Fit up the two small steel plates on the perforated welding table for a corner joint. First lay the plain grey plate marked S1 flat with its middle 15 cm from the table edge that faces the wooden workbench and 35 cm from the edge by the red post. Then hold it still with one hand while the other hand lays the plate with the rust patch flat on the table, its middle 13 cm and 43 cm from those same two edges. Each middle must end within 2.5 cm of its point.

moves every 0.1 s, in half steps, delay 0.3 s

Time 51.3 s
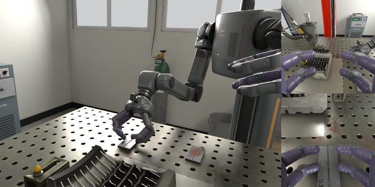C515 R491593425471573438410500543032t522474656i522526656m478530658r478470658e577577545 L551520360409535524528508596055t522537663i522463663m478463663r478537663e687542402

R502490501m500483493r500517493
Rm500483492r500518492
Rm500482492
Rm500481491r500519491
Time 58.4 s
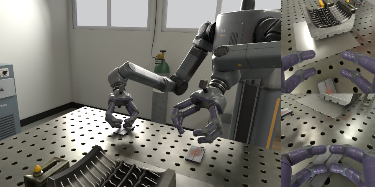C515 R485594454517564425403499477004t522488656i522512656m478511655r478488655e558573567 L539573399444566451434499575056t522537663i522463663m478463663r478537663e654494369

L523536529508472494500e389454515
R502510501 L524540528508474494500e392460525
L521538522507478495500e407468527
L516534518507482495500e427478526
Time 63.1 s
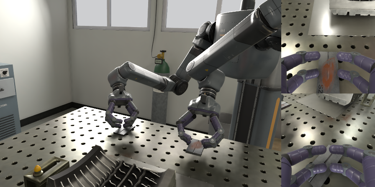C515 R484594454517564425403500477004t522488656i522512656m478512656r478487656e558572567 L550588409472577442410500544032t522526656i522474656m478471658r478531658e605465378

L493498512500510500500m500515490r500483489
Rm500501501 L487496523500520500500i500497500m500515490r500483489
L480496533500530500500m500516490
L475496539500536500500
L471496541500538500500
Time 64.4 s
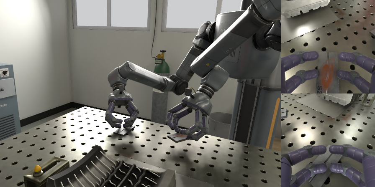C515 R484594454517564425403500477004t522488656i522512656m478512656r478488656e558572567 L537587428445576466449501586040t522530656i522471656m478469656r478530655e601458383

L462502534501538498500e505500497
L460502532501538498500e512510489
Rr500499502 L460504529503538500500m500520491e505504497
L461508528502538501500e500506497
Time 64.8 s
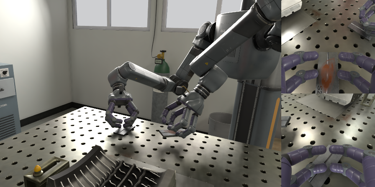C515 R484594454517564425403500477004t522488656i522512656m478512656r478488656e558573567 L529587436437576484476501597040t522530656i522471656m478469656r478530655e603459382

L459508528500538500500e494506501
L457508527501538498500r500482492e490504502
L456508526503538500500e485504506
L457508521503536500500m500520491e477498512
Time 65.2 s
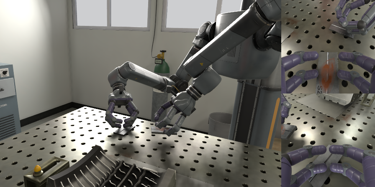C515 R485594454517564425403500477004t522488656i522512656m478513656r478488656e558572567 L520588444436576502505501600040t522530656i522471656m478469656r478530656e603461381

L462510518501532498500e469488521
L469508513500524500500m500520491e468488523
L478504508500516500500r500481491e475486521
Rm500500501 L489500504501510498500
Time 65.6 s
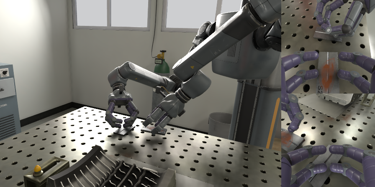C515 R485594454517564425403500477004t522488656i522512656m478513656r478488656e558573567 L511591450439577520532500595040t522530656i522471656m478470656r478531656e599462382

Rm500500501 Lm500520491
Rm500499500 L498500499500500500500r500480491
Rm500500499
Rr500499501
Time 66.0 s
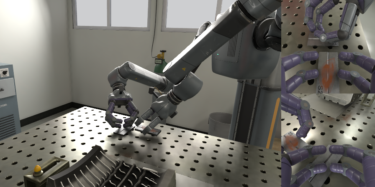C515 R484594454517564425403500477004t522488656i522512656m478512656r478488656e558572567 L506592452442577528544501590040t522530656i522471656m478470656r478531656e593459387

L499500502
L492502506500498500500m500521490r500480490
Rm500500501r500499502 L484506510r500479490e491518498
L482510509e488520498
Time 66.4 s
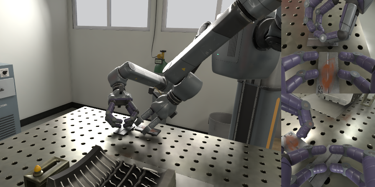C515 R485594454518564425403500477004t522488656i522512656m478512656r478488656e558572567 L506592452443577529545500589040t522530656i522471656m478470656r478531656e593459387

L486512507e490520497
L491512505
L499512502
L498506499
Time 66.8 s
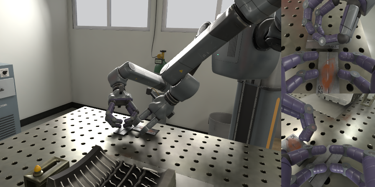C515 R485594454518564425403500477004t522488656i522512656m478512656r478488656e558573567 L504593454442577528544500590040t522530656i522471656m478470656r478531656e591462386

Lr500478489
hold
L500500500
Lt500504501i500495501m500517492r500482491
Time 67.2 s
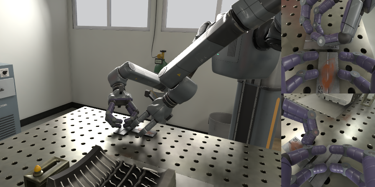C515 R485594454518564425403500477004t522488656i522512656m478512656r478488656e558572567 L502596455442577528544500590040t522530656i522471656m478470656r478531656e590466386

Lt500507507i500490509m500514503r500485502
L500498500t500507508i500491509m500512506r500486505
Rm500501500 L501496498m500511507r500488506
L503502497m500508504r500491503
L501504498t500501501m500506501r500493501
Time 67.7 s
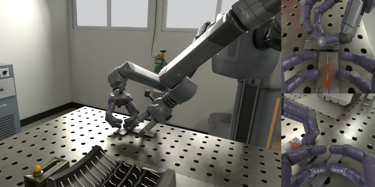C515 R485594454518564425403500477004t522488656i522512656m478512656r478488656e558572567 L502596455442577528544500590044t522532657i522468657m478470656r478531656e590466386

L501504498m500504500r500496500
L501502498t500500499m500501500r500498500
L501502498m500499499r500500499
Rm500500501 Lt500501500m500497499r500502499
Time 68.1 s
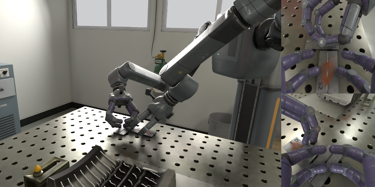C515 R485594454518564425403500477004t522488656i522512656m478512656r478488656e558572567 L503594454442577528544501590058t522537664i522461665m478471666r478529666e591463386

L498502499t500501501m500495499r500504499
Rr500498502 Lm500494500r500506500
Lm500493500r500507500
L500500500m500494500r500506500
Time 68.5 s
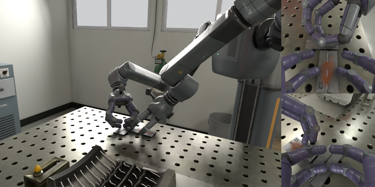C515 R485594454518564425403500477004t522488656i522512656m478512656r478488656e558572567 L503594454442577528544500590058t522538664i522461665m478470665r478529665e591463386

Lr500505500e508510491
Le515522481
Le518528478
Le521530478
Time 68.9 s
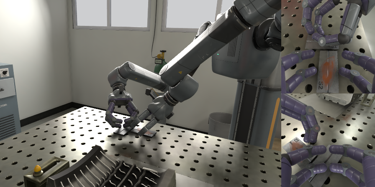C515 R485594454517564425403500477004t522488656i522512656m478512656r478488656e558572567 L503594454442577528544500590058t522538665i522461665m478463665r478536665e591463386

R500506500t500496500i500505500m500505500r500494501 L500498500t500503505i500496507m500496507r500504507e523528478
R499490504t500487501i500513500m500515500r500484501 L504482498t500510511i500488511m500487511r500513511
R497470513t500480500i500520500m500526499r500472500 L511462493t500513510i500486509m500485509r500514509
R496444527t500480507i500523510m500526510r500472509 L522442489t500510505m500490504
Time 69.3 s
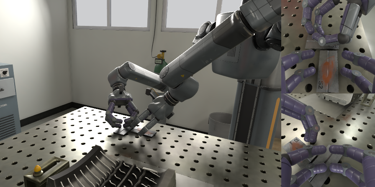C515 R485594454517564425403500477004t522488656i522512656m478512656r478488656e558573567 L503594454442577528544500590058t522538665i522461665m478461665r478539665e595469382

R493432541t500484509i500517510m500516510r500485509 L536432485t500507502r500504501
R489430551500500500500m500506508r500496507 L547434477e576450490
R487436559 L554438469e609486468
R487446559 L557446469e615508468
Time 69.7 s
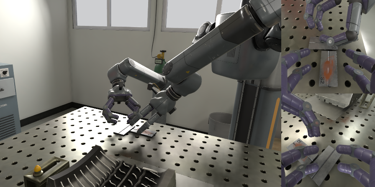C515 R484588457517564425403500477042t522469658i522530658m478534658r478464659e557572568 L506586453442577528544500590085t522551675i522447676m478447676r478553676e601463381

R487454559 L557454472e615518473
R487464554 L549464478
R490474541 L537476486
R494486523 L520488491
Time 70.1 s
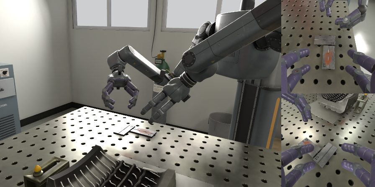C515 R481574469517564425403500477060t522460666i522539666m478540666r478460666e555570574 L517572447442576528544500590090t522555676i522446676m478446676r478554676e623458376

L508498494
R499500502
hold
hold
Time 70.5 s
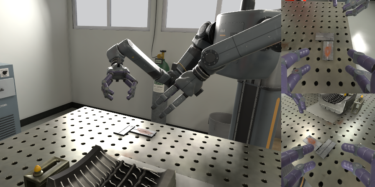C515 R479567478517564425403500477060t522460666i522539666m478540666r478460666e553569578 L525566443442576529544500590090t522555676i522446676m478446676r478554676e640464373

hold
L500500500
hold
hold
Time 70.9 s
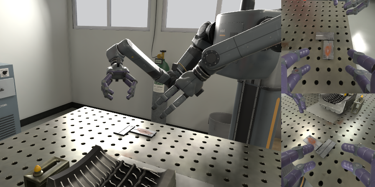C515 R479567478517564425403500477060t522460666i522539666m478540666r478460666e553569578 L526566443442577528544500590090t522555676i522446676m478446676r478554676e641464373

hold
R500500500
hold
hold
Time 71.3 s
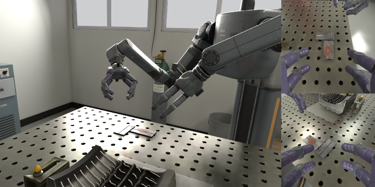C515 R479567478517564425403500477060t522460666i522539666m478540666r478460666e553569578 L526566443442577528544500590090t522555676i522446676m478446676r478554676e641464373

hold
hold
hold
hold
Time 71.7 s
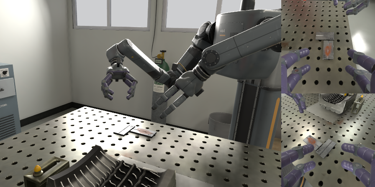C515 R479568478517564425403500477060t522460666i522539666m478540666r478460666e553569578 L526566443442577528544500590090t522555676i522446676m478446676r478554676e640464373

hold
hold
hold
hold
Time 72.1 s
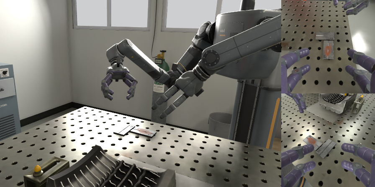C515 R479568478517564425403500477060t522460666i522539666m478540666r478460666e553569578 L526566443442577528544500590090t522555676i522446676m478446676r478554676e640464373

done
